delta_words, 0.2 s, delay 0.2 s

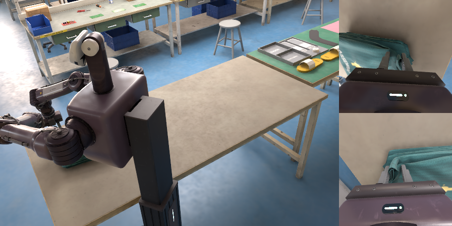R -726 1059 1365, 6 100 3, 91 -7 40, 32. L -641 1061 1169, 33 93 15, -85 36 -37, 32. Base. Camera 1147, -4 58 81, 100 8 0

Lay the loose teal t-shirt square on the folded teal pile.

R right 1 near 2 B500500500
